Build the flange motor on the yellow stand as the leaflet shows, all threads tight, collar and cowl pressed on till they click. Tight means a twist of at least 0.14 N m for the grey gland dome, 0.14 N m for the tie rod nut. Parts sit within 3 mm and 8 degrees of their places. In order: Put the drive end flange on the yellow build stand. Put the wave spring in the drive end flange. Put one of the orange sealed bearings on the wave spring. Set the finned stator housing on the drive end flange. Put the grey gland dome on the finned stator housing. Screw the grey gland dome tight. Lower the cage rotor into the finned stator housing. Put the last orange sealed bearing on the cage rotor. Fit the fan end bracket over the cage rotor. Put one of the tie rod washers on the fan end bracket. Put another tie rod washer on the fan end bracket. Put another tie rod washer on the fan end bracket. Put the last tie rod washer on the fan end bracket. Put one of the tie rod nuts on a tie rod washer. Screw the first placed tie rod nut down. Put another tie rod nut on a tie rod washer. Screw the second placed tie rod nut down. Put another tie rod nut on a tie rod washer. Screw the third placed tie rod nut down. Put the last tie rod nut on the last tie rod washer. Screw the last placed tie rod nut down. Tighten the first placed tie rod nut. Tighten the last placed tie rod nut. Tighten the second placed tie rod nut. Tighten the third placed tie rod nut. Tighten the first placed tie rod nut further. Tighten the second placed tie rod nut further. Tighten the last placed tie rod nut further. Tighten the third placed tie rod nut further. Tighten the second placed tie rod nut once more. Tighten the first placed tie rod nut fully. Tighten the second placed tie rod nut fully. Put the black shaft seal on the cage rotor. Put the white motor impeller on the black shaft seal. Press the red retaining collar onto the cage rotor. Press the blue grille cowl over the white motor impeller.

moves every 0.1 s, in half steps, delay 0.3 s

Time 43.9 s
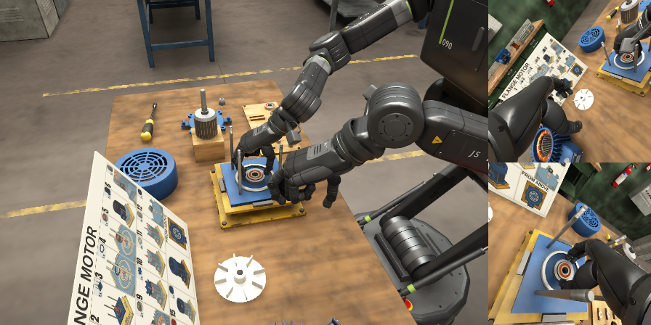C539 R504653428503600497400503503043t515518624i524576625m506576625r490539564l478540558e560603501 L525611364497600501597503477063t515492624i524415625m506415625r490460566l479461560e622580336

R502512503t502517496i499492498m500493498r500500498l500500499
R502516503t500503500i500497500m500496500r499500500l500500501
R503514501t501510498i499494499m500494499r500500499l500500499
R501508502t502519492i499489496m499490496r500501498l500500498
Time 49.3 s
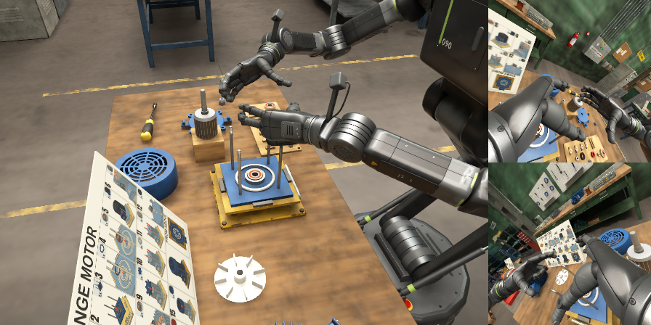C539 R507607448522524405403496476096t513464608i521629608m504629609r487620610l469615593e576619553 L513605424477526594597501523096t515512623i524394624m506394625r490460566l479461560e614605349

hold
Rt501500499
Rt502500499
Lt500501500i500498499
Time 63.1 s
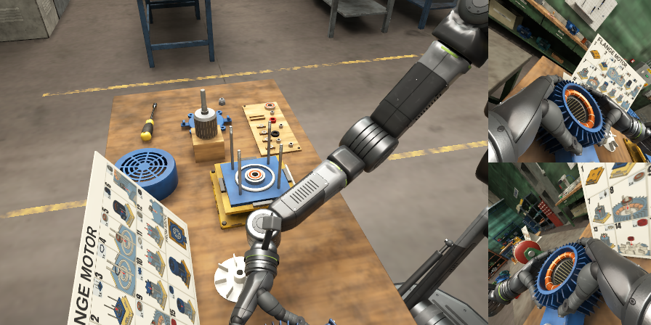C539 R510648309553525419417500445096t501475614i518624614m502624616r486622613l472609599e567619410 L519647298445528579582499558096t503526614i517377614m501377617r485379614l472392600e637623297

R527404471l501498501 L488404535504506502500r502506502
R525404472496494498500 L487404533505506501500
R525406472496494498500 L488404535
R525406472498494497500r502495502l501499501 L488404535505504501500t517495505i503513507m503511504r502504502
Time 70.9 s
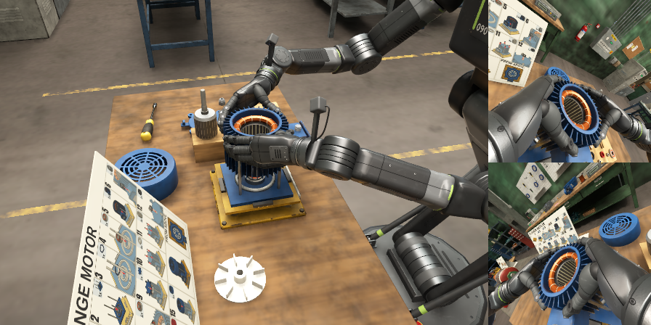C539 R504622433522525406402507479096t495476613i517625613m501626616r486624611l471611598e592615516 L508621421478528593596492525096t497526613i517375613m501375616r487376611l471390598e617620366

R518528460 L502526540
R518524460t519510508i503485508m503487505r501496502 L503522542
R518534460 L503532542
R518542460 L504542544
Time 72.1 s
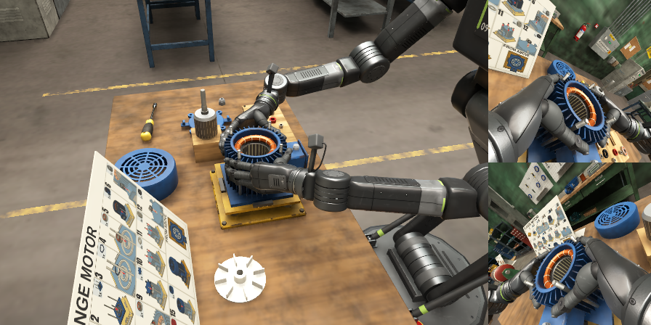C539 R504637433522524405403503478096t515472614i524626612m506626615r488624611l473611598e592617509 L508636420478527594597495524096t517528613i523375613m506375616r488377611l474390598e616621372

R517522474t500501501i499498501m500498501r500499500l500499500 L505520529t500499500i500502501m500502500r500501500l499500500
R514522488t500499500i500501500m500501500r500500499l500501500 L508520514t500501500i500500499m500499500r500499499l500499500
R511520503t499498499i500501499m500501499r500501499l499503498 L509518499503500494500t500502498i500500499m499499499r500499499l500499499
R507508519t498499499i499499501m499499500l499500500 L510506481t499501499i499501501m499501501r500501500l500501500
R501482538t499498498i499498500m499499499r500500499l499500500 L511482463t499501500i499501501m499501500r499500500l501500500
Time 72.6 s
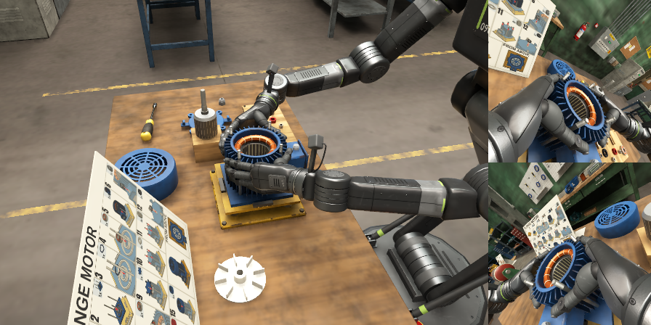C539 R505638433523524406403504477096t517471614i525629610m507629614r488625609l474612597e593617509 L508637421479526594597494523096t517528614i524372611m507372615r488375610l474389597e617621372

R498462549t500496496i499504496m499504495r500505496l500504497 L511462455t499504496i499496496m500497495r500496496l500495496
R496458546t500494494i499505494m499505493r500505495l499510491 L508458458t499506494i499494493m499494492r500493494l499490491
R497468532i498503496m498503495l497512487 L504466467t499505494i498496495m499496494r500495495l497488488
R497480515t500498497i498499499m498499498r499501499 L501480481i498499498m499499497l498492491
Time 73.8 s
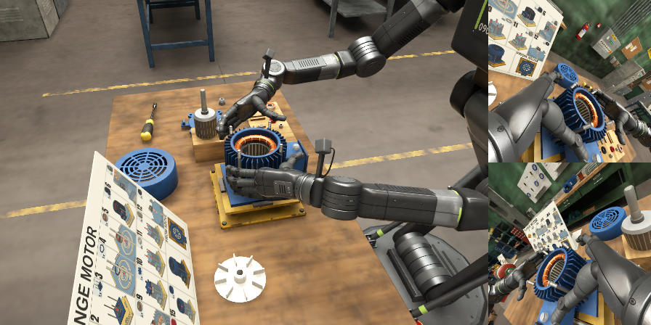C539 R504632444524523406403506477096t515464606i521630607m504631608r487631605l469625584e593616517 L510631410479526594597492523096t515536606i521370607m504370608r488369604l470376584e620620364

R506446538543486515500t500504504m500497503r500496504l501497503 L541444435458520499500t500496504i500505504m500505504r500505504
R510432550557480518500t500506504i500496502m500498501r500496504l501497504 L553430416443526498500t500494506i500505504m500508507r500505504l501504504
R511422556563478521500t500500501i500498502m500498502r500498502l500501500 L559416406436528500500t500494505i500505504m500505504r500505504l501504504
R514420557567478524500t500505504i500493506m500493506r500495504l501497504 L562412404434530501500t500495504i500507506m500507505r500507506l501504504
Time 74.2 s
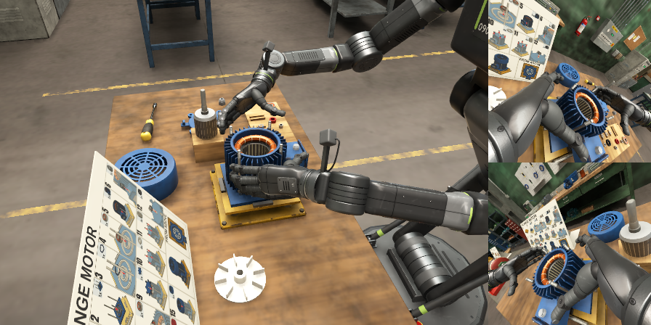C539 R505628449528540413404506472096t515467610i521627609m504627610r487627608l470622587e590611524 L515625403487542590598494517096t515533609i521373610m504372610r487373608l471379589e621616353

R514426557566478527500t500507506i500495505m500495505r500497502l501497503 L562412404435530503500t500493505i500509507m500505504r500504504l500504504
R513430559565478529500t500507504i500497501m500498500r500497503l501496504 L562412404435528507500t500493505i500507505m500508506r500507505l500504504
R515434558565480532500t500498499i500498502m500498502r500497502l500497503 L567410404434528510500t500493504i500506504m500509507r500506504l500505504
R519434556563480533500t500501500i500494505m500493506r500492506l500494505 L570412409435528512500t500494503i500506504m500507505r500509505l500507505
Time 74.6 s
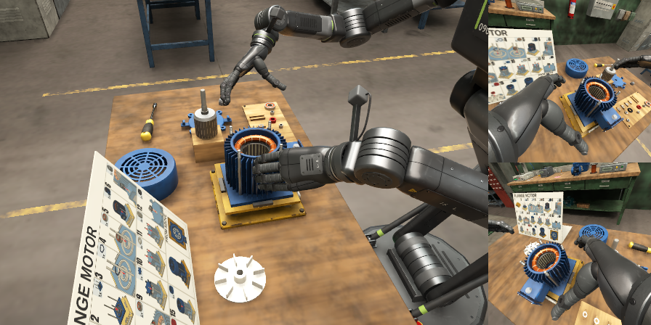C539 R507614461528579445408505460096t515473614i521621614m504622615r487622612l471618591e583596536 L527609383502577563600498499096t515526615i521381616m504381617r487380614l472384593e621599334

R518434555563480533500t500506504i500490507m500490508r500488507 L564420415437528515500t500495503i500505503m500506503r500506503l500505503
R516434556562480536500t500509506i500487508m500487508r500488507l500493506 L556432424444524516500t500494503i500507503m500506502r500506503l500505504
R516438551558482536500t500509505i500493503m500494503r500495503 L542450444459518512500t500494503i500507503m500506502r500505502l500505504
R513446543548486532500t500506503i500494503m500494503r500496502l500495503e501456525 L528468465473512506500t500494502r500504502
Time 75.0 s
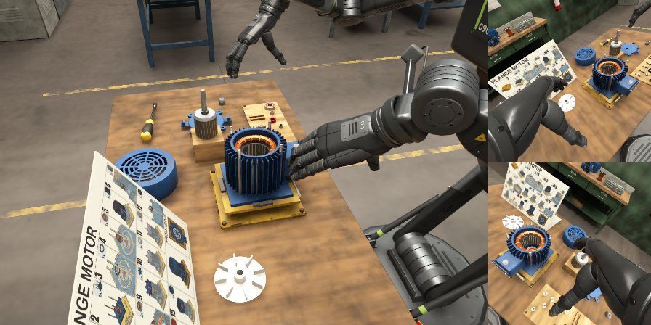C539 R509602475512599489413505450096t515476617i521615619m504616620r487615617l472612597e579584542 L540593364502597523598503481096t515518620i521389622m504389624r488389619l472392599e626583321

R509460532536490523500t500507502m500499500r500496501l500495503 L514486485488506503500r500503501
R507474524523492517500t500512504i500495502m500497501 Lt500493502
Rt500503501i500499500m500497501l500499501 L501498502t500503499i500497499l500499500
Rt500504501i500496501l500499501 Lt500501500i500502501r500501500l501500500
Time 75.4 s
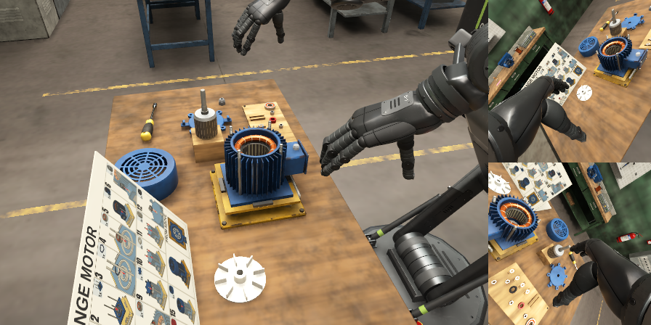C539 R510591486488596524418504443096t515486622i521604625m504608625r487607621l472605601e579575547 L547586355497600501596503471096t515511623i521395624m504395625r488394621l472397603e630577317

R503498501500500500500t500495498i500502499m500501500l500501500 Li500501501l500501500
R503496501t501500500i500501500m500497500r500498500l500497502
Rt500498500i500503499m500499500r501500500l500499501 Ll499500500
Rr500501500 Ll500499500
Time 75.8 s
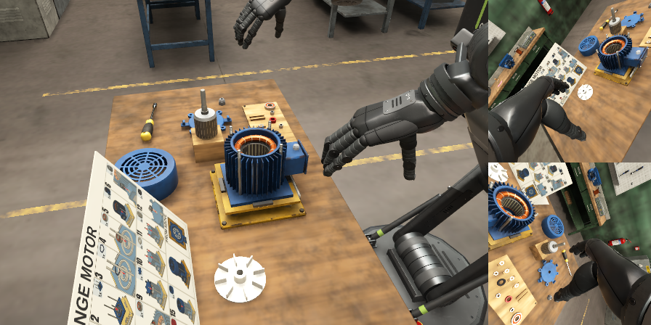C539 R510590487485595528419504442096t515492624i521601625m504605625r487605621l472604602e579574548 L546586355497600501596503471096t515511623i521395624m504395625r488395621l472397603e630577317

Rr500501500
R502498503
hold
hold
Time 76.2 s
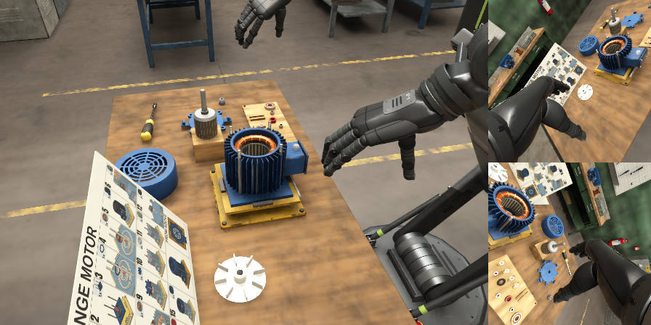C539 R510590487484595528419504442096t515490624i521600626m504604625r488605621l472602604e579574548 L547586355497600501596503471096t515511624i521398626m504395625r488395621l472397603e630577317

L504498502
hold
R502504499e496514493 L499506505e496508500
R502518499e495538487 L496522505e493526504
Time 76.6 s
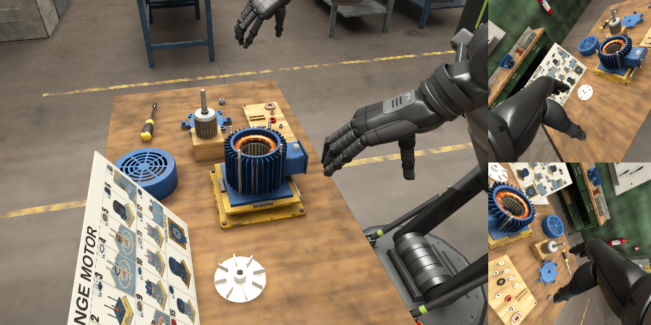C539 R510590488484595528419504442096t515490624i521600626m504604625r488605621l472602604e579574548 L547586355497600501596503471096t515511624i521398626m504395625r488395621l472397603e630577317

R502538499e495560484 L498540504e493544504
R501548502e496568486 L501550502e499552503
R503550501502500499500e496568489 L504550502e500554500
R503546501e496566489 L504546502e497552499
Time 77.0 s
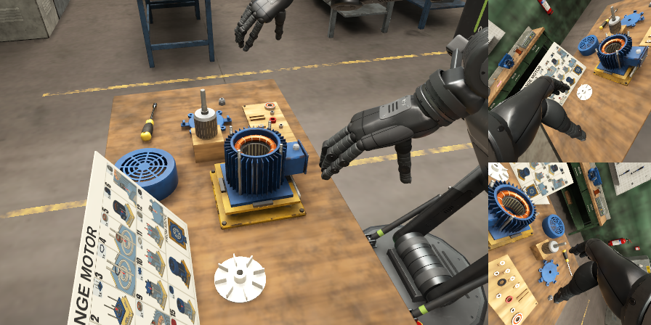C539 R510593487485595528419504442096t515490624i521600626m504604625r488605621l472602604e579577547 L546590356497600501596503471096t515511624i521398626m504395625r488395621l472397603e630579317

R503536501500500500500e491560489 L503534501e493548500
R503518501e491546489 L503516501e488536500
Re493524492
hold
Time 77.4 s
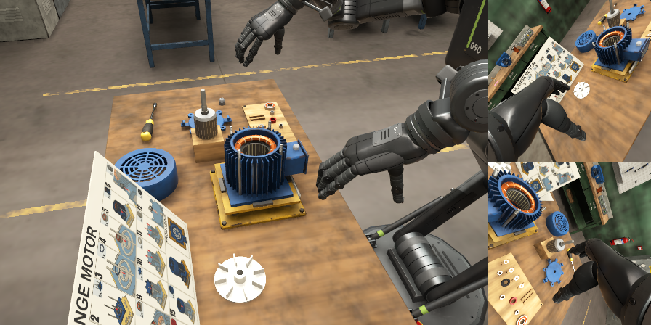C539 R510604487485595528419505442096t515490624i521600626m504604625r488605621l472602604e578591545 L546600356497600501596503471096t515511624i521398626m504395625r488395621l472397603e630590317

hold
R503500501
hold
B500495501
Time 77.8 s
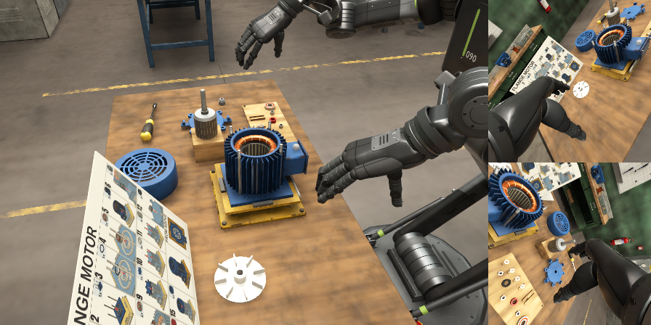C539 R510605487485595528419504442096t515490624i521600626m504604625r488605621l472602604e577597543 L546601356497600501596503471096t515511624i521398626m504395625r488395621l472397603e628595317

B500482505
B500467509
B500458511
B500459510
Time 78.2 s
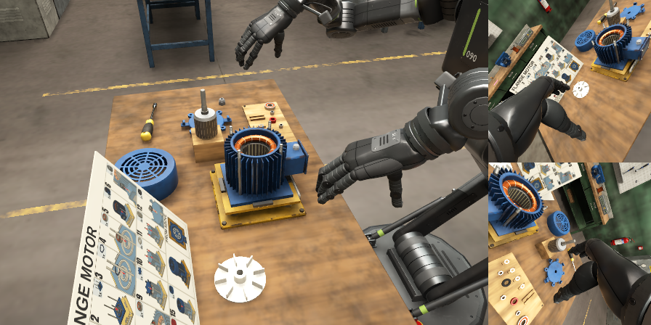C539 R510605487485595529419505442096t515490624i521600626m504604625r488605621l472602604e577597544 L546602356497600502596503472096t515511624i521398626m504395625r488395621l472397603e628595318

B500468508
B500485504
hold
hold
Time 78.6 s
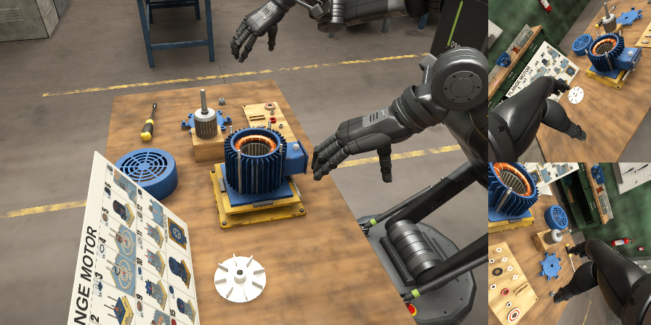C539 R506605502484595527421504439096t515490624i521600626m504604625r488605621l472602604e572597557 L546601372497600501597503474096t515511624i521398626m504395625r488395621l472397603e629595332

hold
hold
hold
hold
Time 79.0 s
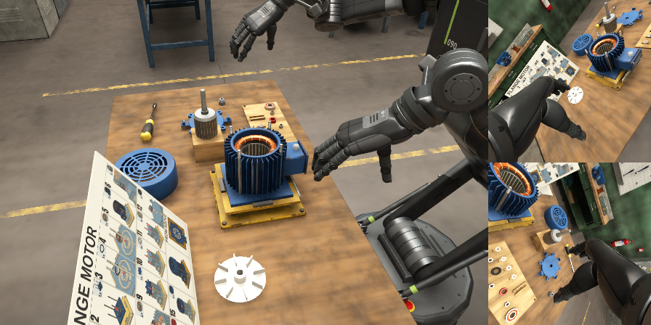C539 R506604499484595528421505439096t515490624i521600626m504604625r488605621l472602604e570597559 L547602369497600502597503475096t515511624i521398626m504395625r488395621l472397603e630595335

hold
hold
hold
Rm500493500r500498500
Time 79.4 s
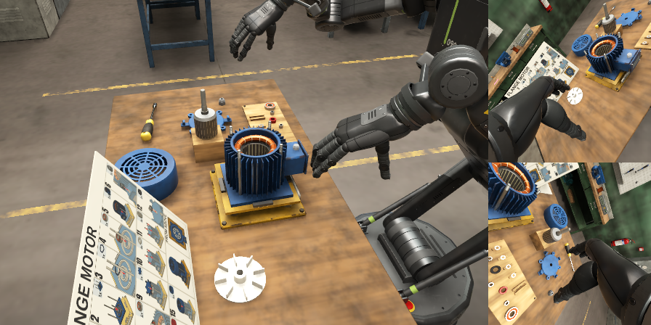C539 R506605502484595528421504439096t515490624i521600626m504604625r488605621l472602604e571597560 L546601372497600501597503475096t515511624i521398626m504395625r488395621l472397603e630595336

R502498503t501499500i498505499m499474495r500481500l500493503
Ri496505498m500450476r501449486l503466504
Rt500498499i495504498m502449455r502439457l507441484
Rm503469460r502459448l506447457
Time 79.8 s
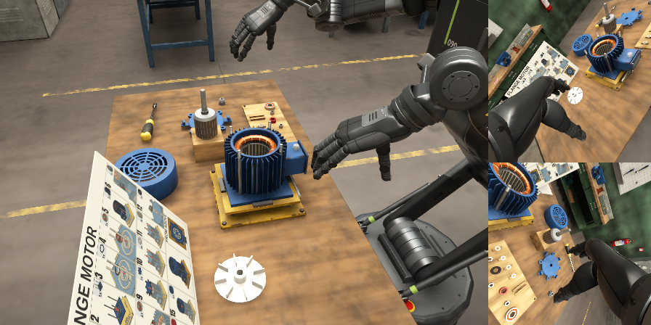C539 R506605501484595528421505439093t515489624i520601626m504594625r488599622l472600605e571597560 L546602371497600501597503475096t515511624i521398626m504395625r488395621l472397603e630595335

Rm502489477r501486464l504475453
Rm500498493l501496473
Rm500499494r500500498l500501491
Rr500500498l500501497
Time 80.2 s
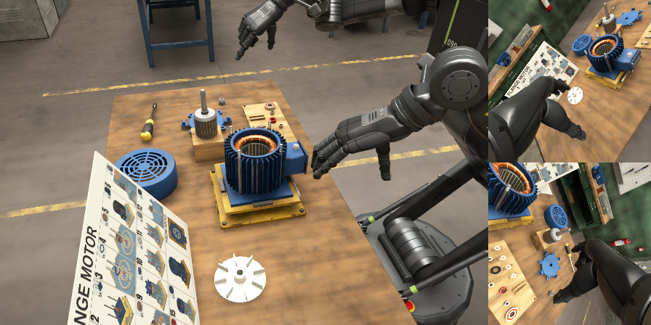C539 R506605501484595528421504439072t515488623i515605624m506544580r490540572l479537570e571597560 L546602371497600501597503475096t515511624i521398626m504395625r488395621l472397603e630595335

Rm500500497l500500498
Rr500500498l500500499
Rr500500498
hold
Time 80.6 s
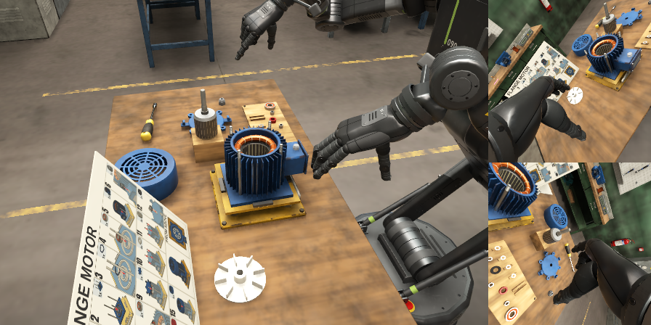C539 R506605501484595528421505439072t515488623i515605624m506543574r490540568l479539560e571597560 L546602371497600501597503475096t515511624i521398626m504395625r488395621l472397603e630595335

Rr500500498
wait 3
R495514515t501505502i500496502
R484532532t500507502i499493502
R469558555t500510502i500490502m500500499r500501499l500500499
R459576570500502500500t500504500i500499500m501500500r500501500
R454590580t500504500i500502499m500500501l501500500
